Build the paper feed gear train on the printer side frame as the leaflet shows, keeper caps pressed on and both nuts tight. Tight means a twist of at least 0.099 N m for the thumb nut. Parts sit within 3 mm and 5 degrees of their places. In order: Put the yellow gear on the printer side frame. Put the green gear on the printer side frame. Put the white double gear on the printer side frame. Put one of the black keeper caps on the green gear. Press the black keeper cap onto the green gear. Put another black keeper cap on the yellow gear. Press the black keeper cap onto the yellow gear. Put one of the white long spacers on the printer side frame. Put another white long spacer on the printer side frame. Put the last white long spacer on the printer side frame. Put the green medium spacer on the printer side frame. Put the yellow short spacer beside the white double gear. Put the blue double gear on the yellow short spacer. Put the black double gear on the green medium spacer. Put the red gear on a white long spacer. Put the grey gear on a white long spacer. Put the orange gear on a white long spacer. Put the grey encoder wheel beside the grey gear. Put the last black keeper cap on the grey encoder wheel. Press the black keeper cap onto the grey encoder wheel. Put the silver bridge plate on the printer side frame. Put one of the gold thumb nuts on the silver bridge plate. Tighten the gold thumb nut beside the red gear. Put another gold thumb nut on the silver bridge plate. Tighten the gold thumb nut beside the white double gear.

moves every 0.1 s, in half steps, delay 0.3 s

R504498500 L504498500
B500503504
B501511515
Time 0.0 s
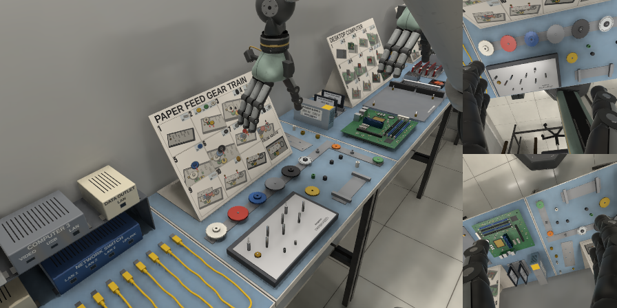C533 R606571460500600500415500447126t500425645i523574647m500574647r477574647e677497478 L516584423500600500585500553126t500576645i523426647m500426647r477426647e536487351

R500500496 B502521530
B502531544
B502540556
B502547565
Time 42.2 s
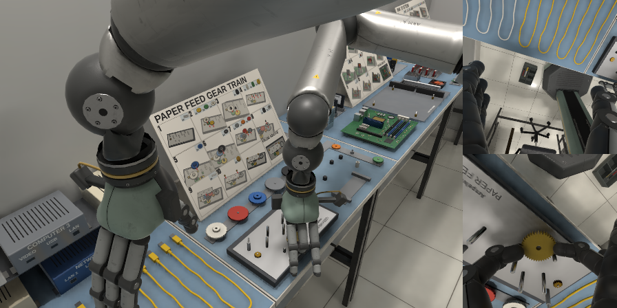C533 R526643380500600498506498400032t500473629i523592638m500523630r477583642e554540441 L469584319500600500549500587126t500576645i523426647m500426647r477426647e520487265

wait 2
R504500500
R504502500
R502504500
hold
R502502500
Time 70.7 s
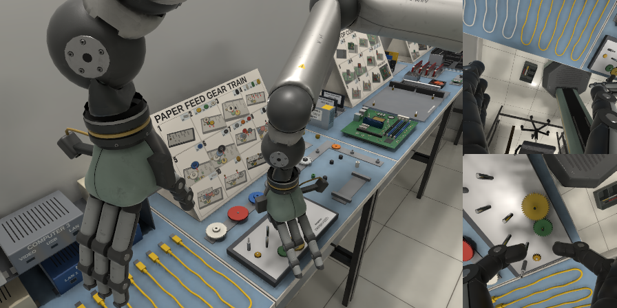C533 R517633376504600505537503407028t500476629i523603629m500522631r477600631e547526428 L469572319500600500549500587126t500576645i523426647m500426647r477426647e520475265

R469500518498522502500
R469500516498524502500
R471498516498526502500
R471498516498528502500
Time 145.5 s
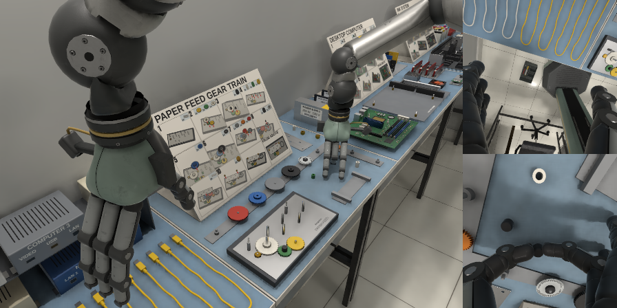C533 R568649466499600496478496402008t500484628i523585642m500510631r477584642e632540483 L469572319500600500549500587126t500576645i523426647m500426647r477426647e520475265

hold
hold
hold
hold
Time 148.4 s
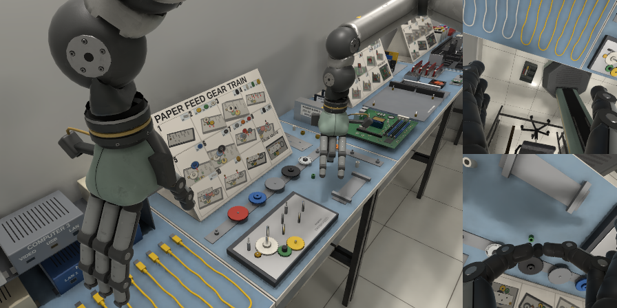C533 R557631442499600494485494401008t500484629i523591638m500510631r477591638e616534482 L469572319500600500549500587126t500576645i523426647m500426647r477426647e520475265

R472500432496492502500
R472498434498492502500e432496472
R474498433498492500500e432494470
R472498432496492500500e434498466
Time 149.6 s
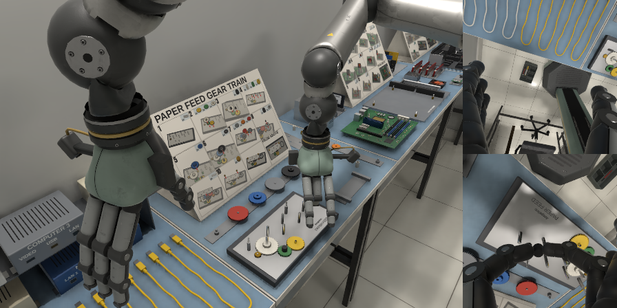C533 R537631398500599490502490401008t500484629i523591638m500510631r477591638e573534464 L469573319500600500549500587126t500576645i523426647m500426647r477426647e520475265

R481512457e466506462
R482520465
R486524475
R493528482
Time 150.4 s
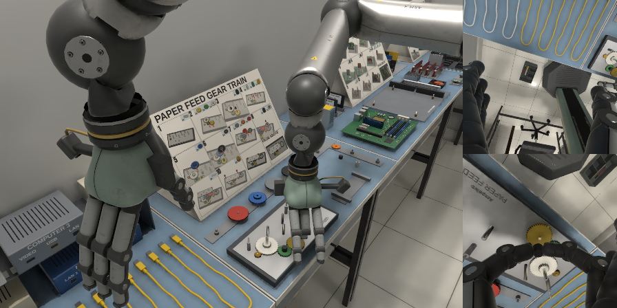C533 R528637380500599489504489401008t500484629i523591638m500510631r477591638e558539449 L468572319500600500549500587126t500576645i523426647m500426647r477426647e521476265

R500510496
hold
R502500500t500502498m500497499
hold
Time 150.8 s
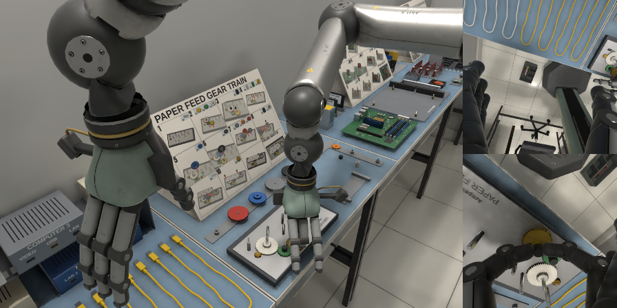C533 R527642379500599489504489401008t500484629i523591638m500510631r477591638e557542447 L469573319500600500549500587126t500576645i523426647m500426647r477426647e521476265

hold
hold
hold
hold
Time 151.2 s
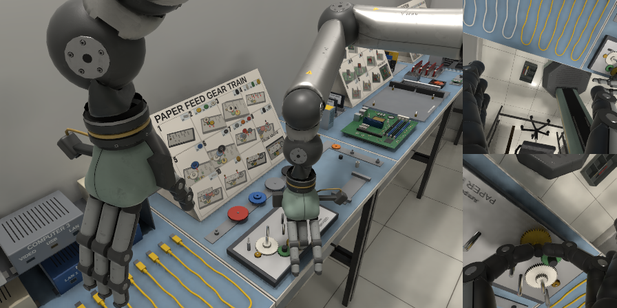C533 R527643379500599489504489401008t500484628i523591638m500510631r477591638e557542447 L469573319500600500549500587126t500576645i523426647m500426647r477426647e521476265

R502498502
hold
hold
R502500502
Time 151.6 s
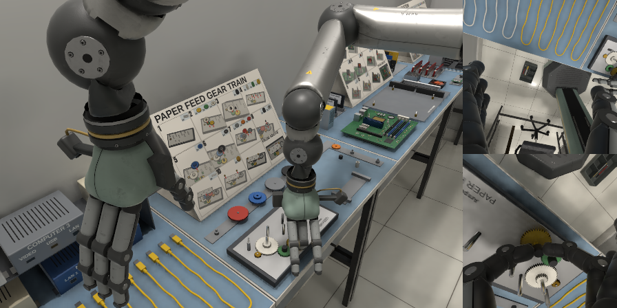C533 R527642379500599489504489401008t500485628i523591638m500510631r477591638e557542447 L469573319500600500549500587126t500576645i523426647m500426647r477426647e521476265

R502500502498500500500
R502502502
R502502504496500500500
R502502504
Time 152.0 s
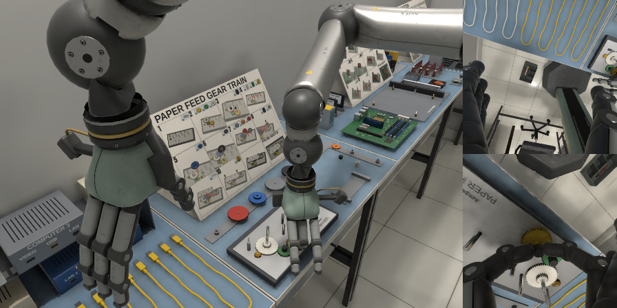C533 R527643379500599489504489401008t500485628i523591638m500510631r477591638e557543448 L469573319500600500549500587126t500576645i523426647m500426647r477426647e521476265

R502500502498500500500
hold
hold
hold
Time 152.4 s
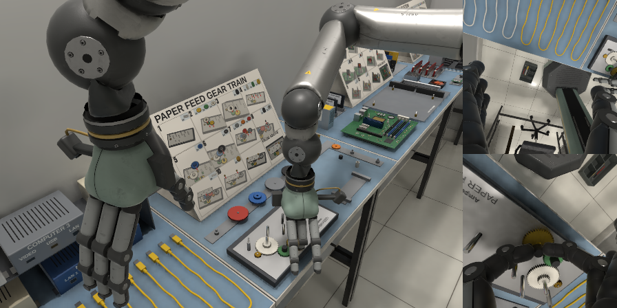C533 R527643380500599487504487401008t500485628i523591638m500510631r477591638e558543449 L469573319500600500549500587126t500576645i523426647m500426647r477426647e521476265

R502500500
hold
R502498498
R502498498
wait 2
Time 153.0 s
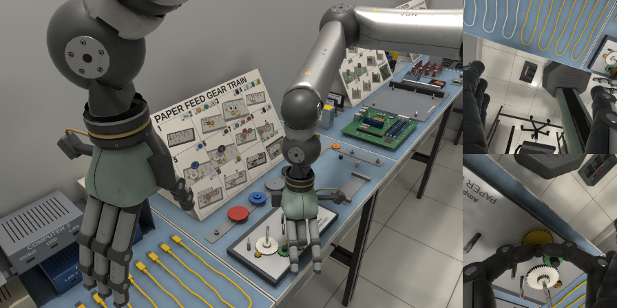C533 R526643380500599487504487401008t500485628i523591638m500510631r477591638e558543449 L469573319500600500549500587126t500576645i523426647m500426647r477426647e521476265

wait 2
R504500500t500501500m500496497
hold
R504500500
hold
R502502502
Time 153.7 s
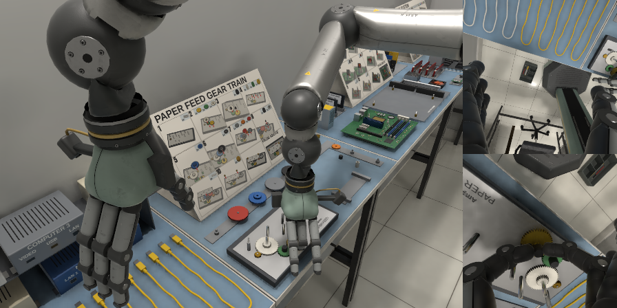C533 R527644379500599487504487401008t500484628i523591638m500510630r477591638e558544449 L469573319500600500549500587126t500576645i523426647m500426647r477426647e521476265

R502502502
R502502500
hold
R502500500
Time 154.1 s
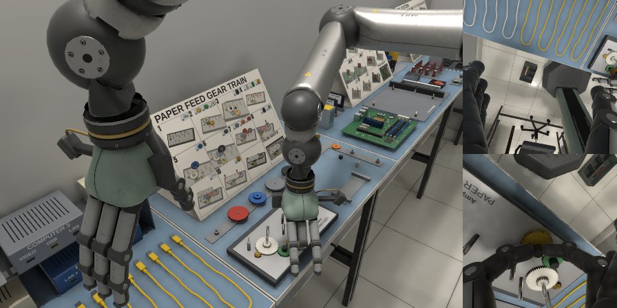C533 R527644379500599487504487401008t500484628i523591638m500510630r477591638e558544449 L469573319500600500549500587126t500576645i523426647m500426647r477426647e521476265

R502500500
R502502500
hold
hold
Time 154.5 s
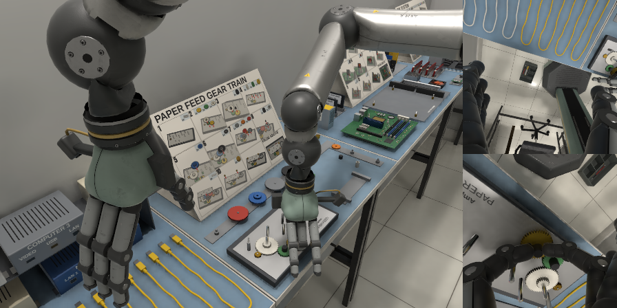C533 R526644379500599487504487401008t500484628i523591638m500510630r477591638e558544448 L469573319500600500549500587126t500576645i523426647m500426647r477426647e521476265

R504500500
hold
hold
hold
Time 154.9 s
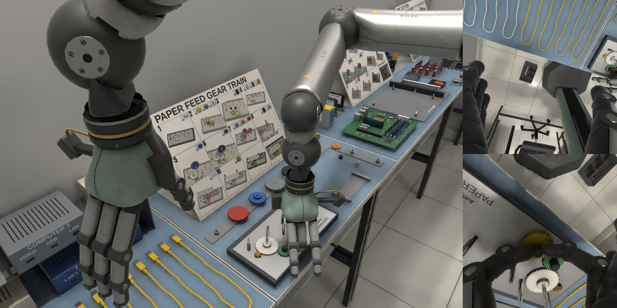C533 R526645379500599487504487401008t500484628i523591638m500510630r477591638e558544448 L469573319500600500549500587126t500576645i523426647m500426647r477426647e521476265

Rt500501500m500498500
Rt500501500m500499500
Rt500499500m500501500
hold
Rt500498500m500501499
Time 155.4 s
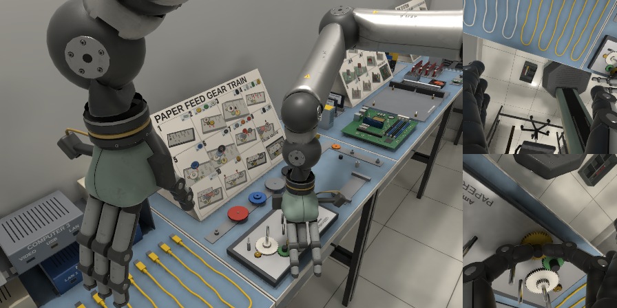C533 R527645379500599487504487401008t500484629i523591638m500510630r477591638e558545448 L469573319500600500549500587126t500576645i523426647m500426647r477426647e521476265

Rt500498500m500502500
Rt500496500m500503500
Rt500496500
Rt500496500
hold
R502498502
R502496502
R502492502
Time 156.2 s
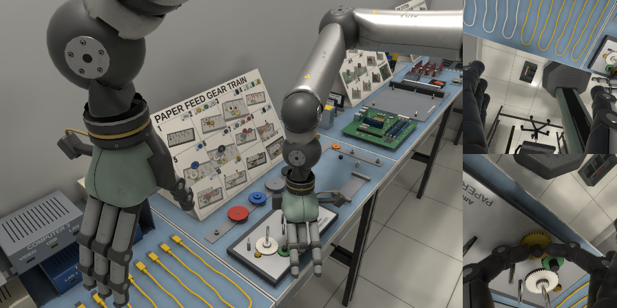C533 R527645379500599487504487401017t500479628i523591638m500514631r477591638e558545448 L469573319500600500549500587126t500576645i523426647m500426647r477426647e521476265

R502488502504500500500t500502501i500505497m500502500r500505497
R500486502508500500500t500503501i500508495r500508494
R498486500512500501500i500508494m500502500r500508494
R498488500512500501500i500507495r500505496
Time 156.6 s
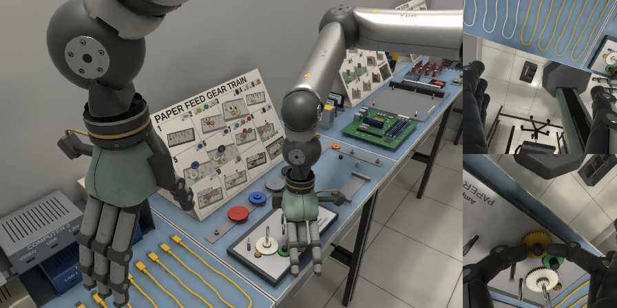C533 R527644379500599488504488401018t500478628i523591637m500514631r477592637e557544448 L469573319500600500549500587126t500576645i523426647m500426647r477426647e521476265

R500492500510500499500m500501500
R502494500506500500500t500501500r500504496
R502496502i500504496r500503497
R502498502i500504496
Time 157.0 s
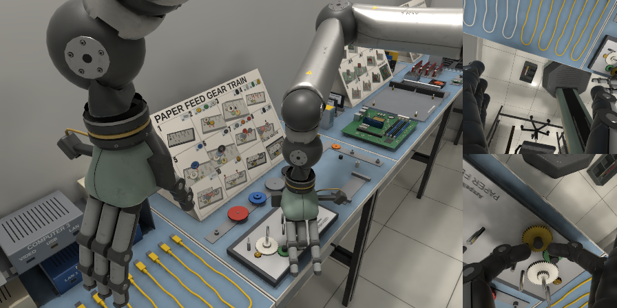C533 R526642379500600495504495400017t500481629i523598633m500516631r477599633e555541444 L468573319500600500549500587126t500576645i523426647m500426647r477426647e521476265

hold
hold
Rt500504500i500503497m500496500
Rt500505500m500495500
Rm500495500
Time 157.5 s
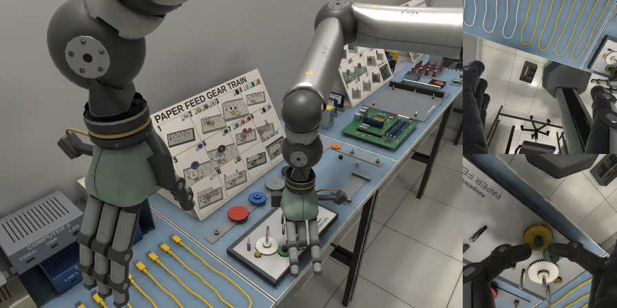C533 R526641380500600497504497400017t500481629i523599632m500516631r477602629e554540443 L469573319500600500549500587126t500576645i523426647m500426647r477426647e521476265

Rt500504500m500495500
Rt500504500m500495500
Rm500495500
Rt500504500m500495500
R502502500t500504500m500496500
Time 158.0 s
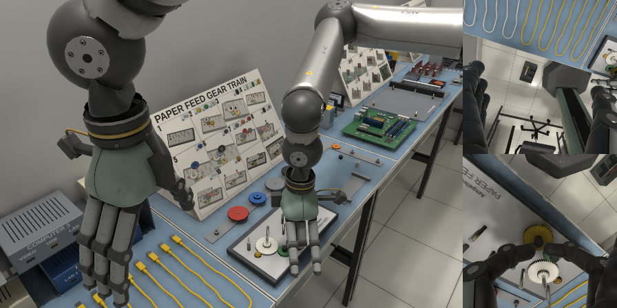C533 R526641379500600497504497400008t500486629i523599633m500511631r477602629e554540443 L469573319500600500549500587126t500576645i523426647m500426647r477426647e521476265

R502506500t500504500m500497500
R502510502t500502499m500499499
R502510502t500502498i500503497m500495497r500499501
R504512500t500505496i500501499m500490494r500495504
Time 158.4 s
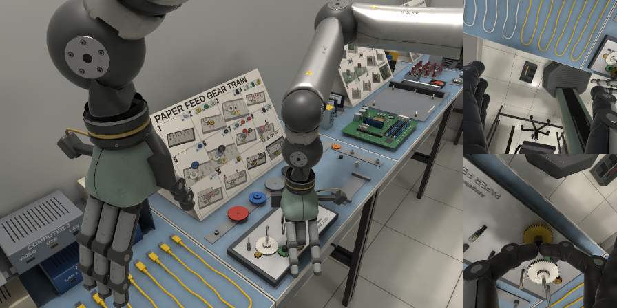C533 R526641379500600497504497400000t500490630i523599633m500506631r477602629e554541443 L469573319500600500549500587126t500576645i523426647m500426647r477426647e521476265

Rt500508495i500497502m500485491r500494505
Ri500495504m500485491r500494505
Ri500495504m500486492r500494505
R504508498t500508496i500497502r500494505
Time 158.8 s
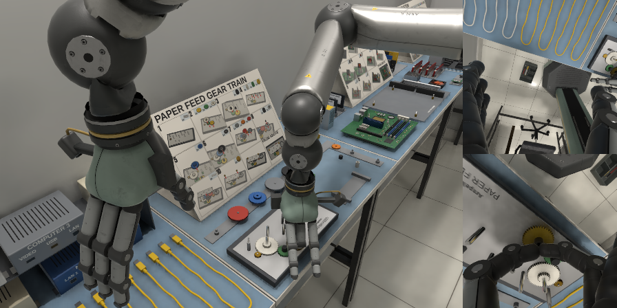C533 R526643380500600497504497400000t500491628i523598633m500505630r477601630e554542442 L469572319500600500549500587126t500576645i523426647m500426647r477426647e520475265

Ri500498501r500493505
R504510498i500498501r500493504
Ri500497502r500494504
Ri500495503r500493504
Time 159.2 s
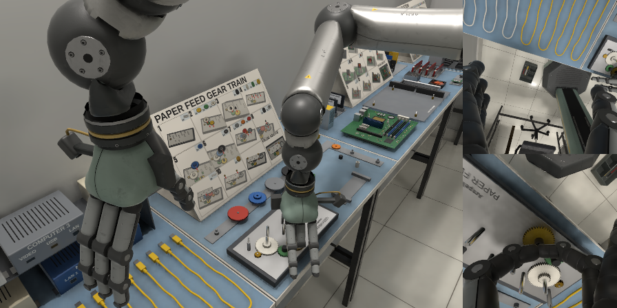C533 R526643380500600497504497400000t500492627i523591639m500503629r477594636e554542442 L469573319500600500549500587126t500576645i523426647m500426647r477426647e520476265

Rr500493504
Rr500496502
Ri500498501r500497502
Ri500498501r500497501
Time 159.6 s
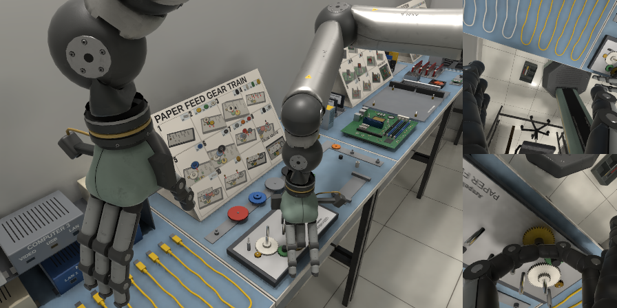C533 R526643380500600497504497400000t500491627i523587641m500503629r477586642e554542442 L469572319500600500549500587126t500576645i523426647m500426647r477426647e520476265

Ri500498501
Ri500498501r500499500
Ri500498501r500498501
R504506498t500506497i500500499m500489494r500501500
R504498498t500500499i500509495m500499498r500510495
R504484500t500492502i500513492m500511501r500518489
R502466500t500489503i500513491m500515502r500517489
R506454508502496500500i500509493r500511492e504460506
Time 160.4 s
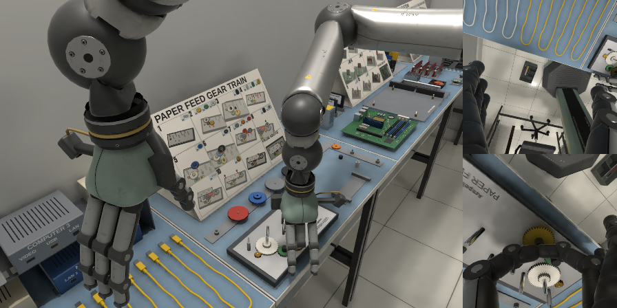C533 R526643380500600497504497400000t500491627i523582643m500503629r477580644e554542442 L469573319500600500549500587126t500576645i523426647m500426647r477426647e520476265

R513452519502490500500t500494501i500507494r500509493e508440505
R518460529502486500500i500506495e515442513
R520468535502484500500m500501500
R520480533504486500500
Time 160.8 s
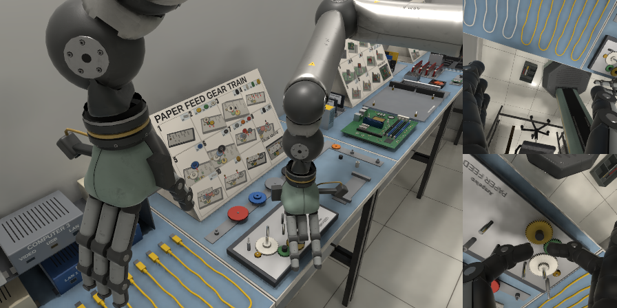C533 R526636380500600498506498400017t500482630i523594636m500517631r477598634e554537443 L468572319500600500549500587126t500576645i523426647m500426647r477426647e521475265

R515486523502490500500i500504496
R509492513
hold
hold
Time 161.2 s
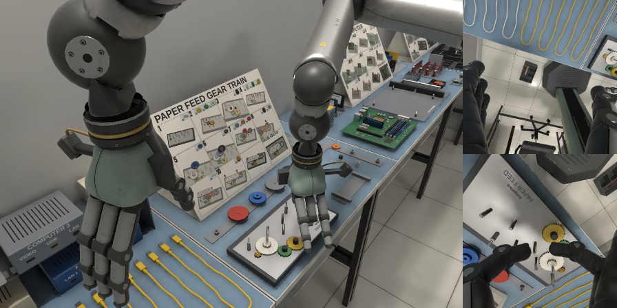C533 R530630387500600500517500401020t500481629i523596635m500518631r477602630e558528447 L469573319500600500549500587126t500576645i523426647m500426647r477426647e520475265

hold
Rt500498502i500504497m500502502
Rt500487511m500514511
Rt500469517m500534517
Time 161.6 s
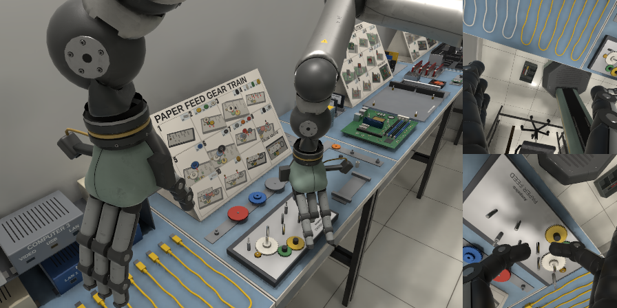C533 R530629388500600500518500402020t500480629i523596635m500518631r477602629e559527448 L468573319500600500549500587126t500576645i523426647m500426647r477426647e520475265

Rt500455515i500504496m500544514
Rt500458508i500504496m500539506
Rt500469500
Rt500483497m500514498
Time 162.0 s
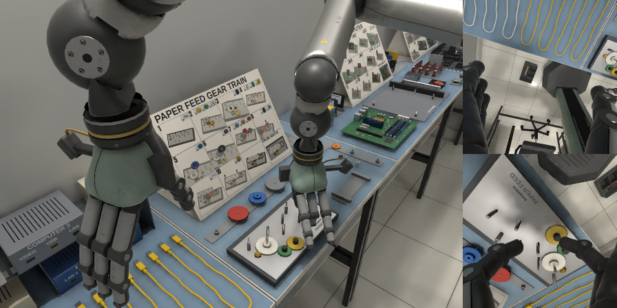C533 R530629388501600500518500402072t500457645i523599632m500547647r477602629e559527448 L469572319500600500549500587126t500576645i523426647m500426647r477426647e520475265

Rt500492498
Rt500496499
hold
R504498502t500503500m500496500
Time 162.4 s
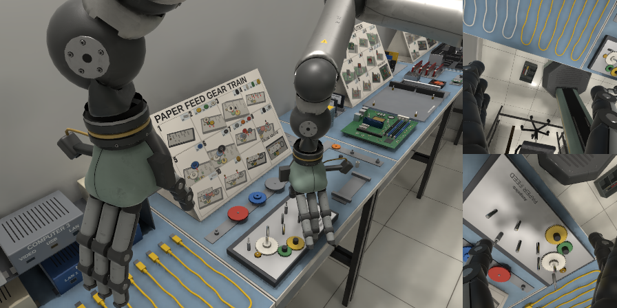C533 R530629388501600500518500402126t500428646i523599633m500571647r477602629e559527448 L469573319500600500549500587126t500576645i523426647m500426647r477426647e520475265

R504498506t500507500m500493500
R507498512500498500500t500510500m500490500
R509498519t500510499m500490499
R510498525500496500500t500509499m500489499
R512500533500494500500t500508500m500489500
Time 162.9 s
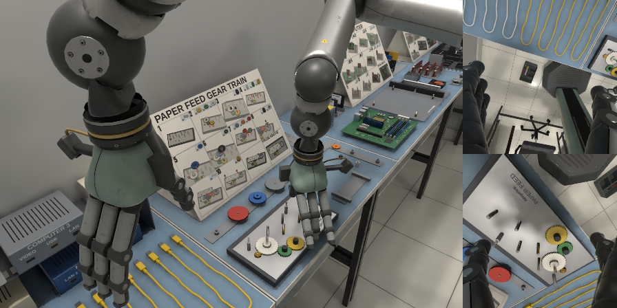C533 R531629389501600500518500402121t500430646i523599633m500568647r477602629e560527449 L469573319500600500549500587126t500576645i523426647m500426647r477426647e520475265

R513500541500494500500t500506500m500489500
R515500549500492500500t500506500m500489501
R517500553500490500500t500507499m500488500
R518500557500488500500t500508499m500488500e542492537
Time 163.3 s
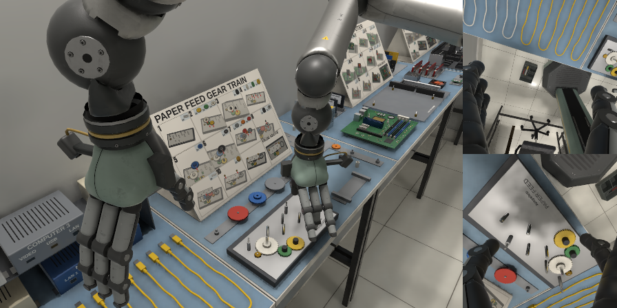C533 R532629394501600500521499402100t500439645i523599633m500557646r477602629e563527453 L469573319500600500549500587126t500576645i523426647m500426647r477426647e520475265

R518498563498484500500t500508500m500489500e549490539
R520498569498482500500t500508500m500489500e555492541
R521498575500482500500t500509500m500489500
R523500579500480500500t500509500m500488500
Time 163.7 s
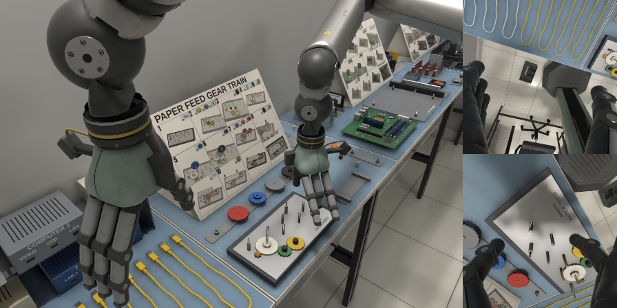C533 R535630405501600500528499404079t500446645i523599633m500543647r477602629e571526461 L469573319500600500549500587126t500576645i523426647m500426647r477426647e520475265

R525500581498478500500t500509500m500488500
R531502580498476500500t500509500m500489500
R539500578500476500500t500510500m500495500
R547500573500476498500t500511500m500496500e570496526
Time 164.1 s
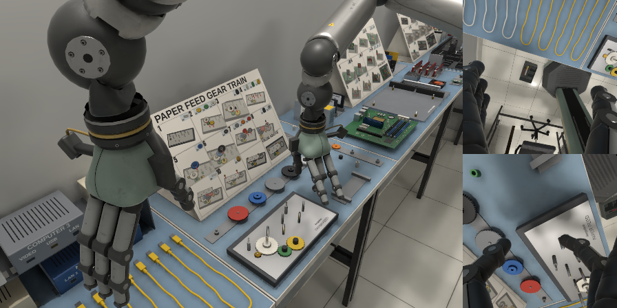C533 R539630421501600498541498409058t500455645i523599633m500531647r477602629e584525469 L469573319500600500549500587126t500576645i523426647m500426647r477426647e520475265

R556500571500476498500t500512500e576496523
R562500562500476500500t500512500m500498500e579504521
R568502556500478500500t500502499m500496499e581508519
R569504546500480498500t500508497i500502498m500485495r500498502
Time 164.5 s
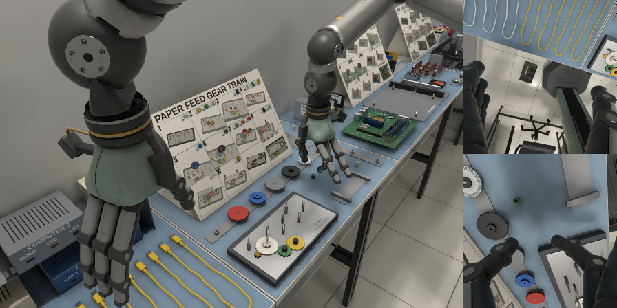C533 R547630438502600497557497418039t500465645i523599633m500522647r477602629e600525477 L469573319500600500549500587126t500576645i523426647m500426647r477426647e520475265

R570506538500482498500t500503500i500504496m500499500r500500499
R570508534500486498500t500504501m500503501
R568508532500488500500t500502501
R564508528500492500500t500503499i500504496m500497499r500502498
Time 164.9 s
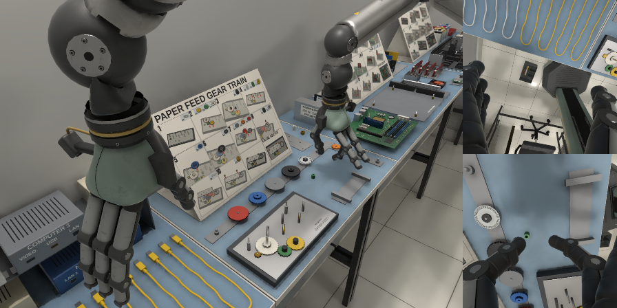C533 R561631450503600497570496429025t500473644i523599633m500516646r477602629e619526481 L469572319500600500549500587126t500576645i523426647m500426647r477426647e520475265

R558510524500496500500t500502500m500502500r500504496
R552514523r500504496
R541520517i500506494
R529526512502500498500
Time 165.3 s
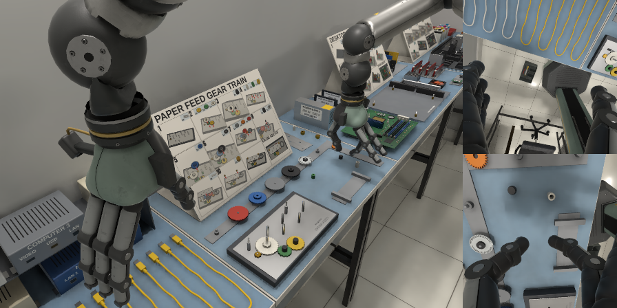C533 R576633457503600497576495435023t500477645i523598633m500518646r477599633e636531482 L469572319500600500549500587126t500576645i523426647m500426647r477426647e520475265

R520528505e508522500
R512524501i500504496r500504496
R510520497
R506512496
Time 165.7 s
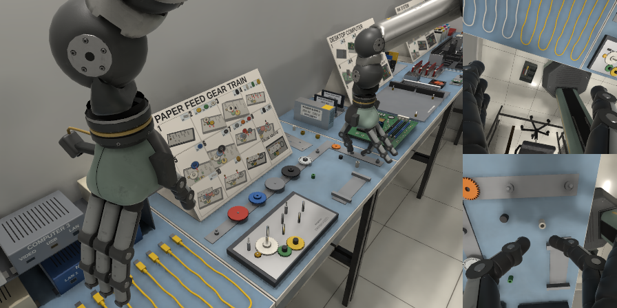C533 R585637461504600497577495436023t500479645i523599633m500519646r477598633e647536480 L469572319500600500549500587126t500576645i523426647m500426647r477426647e520475265

R504506496
Rr500504496
Ri500504496
hold
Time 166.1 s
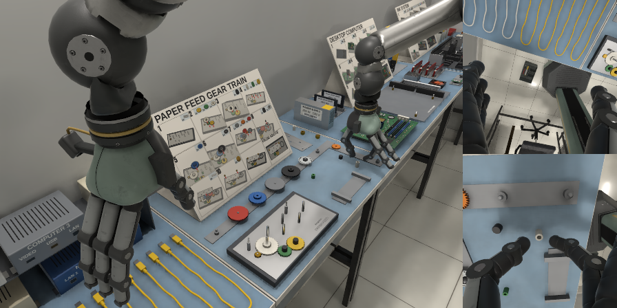C533 R586642462504600497577495436023t500479645i523599633m500519646r477598633e648539480 L469572319500600500549500587126t500576645i523426647m500426647r477426647e520475266

hold
Rr500506494
Ri500504496
R500498496
Rr500504496
hold
Ri500506494
hold
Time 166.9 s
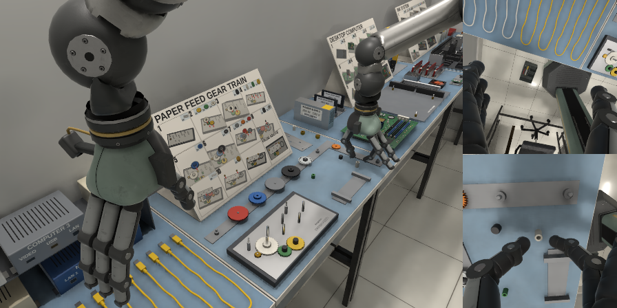C533 R586642461504600497577495436023t500479645i523598633m500519646r477599632e647539480 L469572319500600500549500587126t500576645i523426647m500426647r477426647e520475266

hold
R502500498i500504496r500504496
R502504498
R502508500
R500510500
R500512500r500504496e496510500 Le498498504
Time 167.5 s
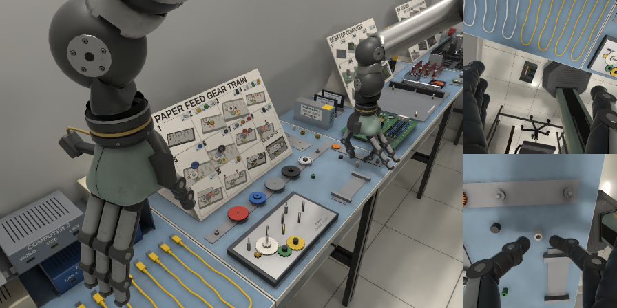C533 R586642461504600497577495436023t500479645i523599632m500519646r477598633e647539480 L469572319500600500549500587126t500576645i523426647m500426647r477426647e520475266

R500512498i500504496e498514502
R502512498
R502508498
R500504498r500504496
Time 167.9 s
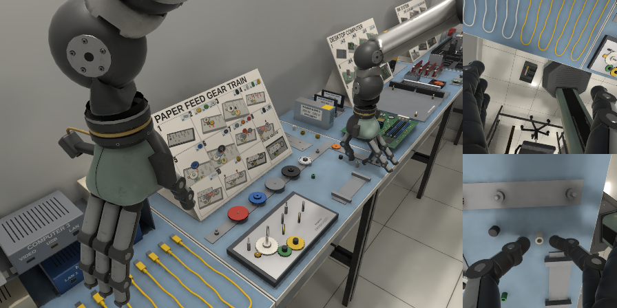C533 R586646461504600497577495436023t500479645i523598633m500519646r477598633e646541480 L469572319500600500549500587126t500576645i523426647m500426647r477426647e520475266

R500504498i500504496
hold
hold
Rr500504496
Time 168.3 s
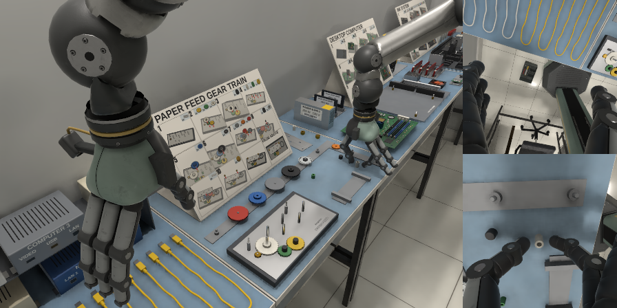C533 R586647461504600497577495436023t500479645i523598633m500519646r477598633e646542481 L469572319500600500549500587126t500576645i523426647m500426647r477426647e521475266

Ri500504496
Rt500502500i500505496m500499500r500505496
Rt500505500m500496500
R502498500
Rt500505500m500496500
Rt500505500m500496500
Rt500505500m500496500
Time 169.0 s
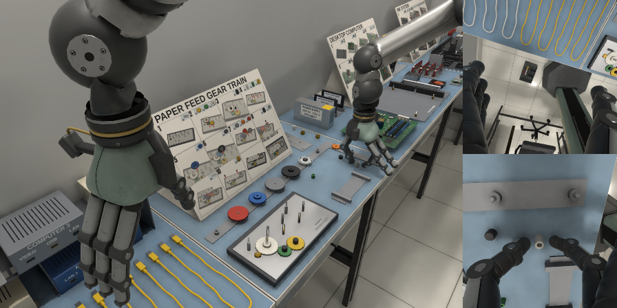C533 R586647461504600497577495436021t500480645i523600632m500518646r477600632e646542481 L469572319500600500549500587126t500576645i523426647m500426647r477426647e520475266

Rt500505500m500496500
Rt500505500m500496500
Rt500501499m500498499
Rt500503498i500499501m500494497r500499501
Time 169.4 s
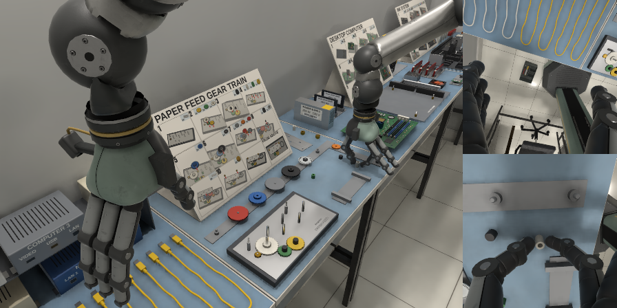C533 R586647461504600497577495436010t500486645i523602630m500513646r477602630e646542481 L469572319500600500549500587126t500576645i523426647m500426647r477426647e520475266

Ri500496503r500496503
Rt500505499i500494505m500493498r500495505
Rr500495504
Rt500505499i500494505r500494504
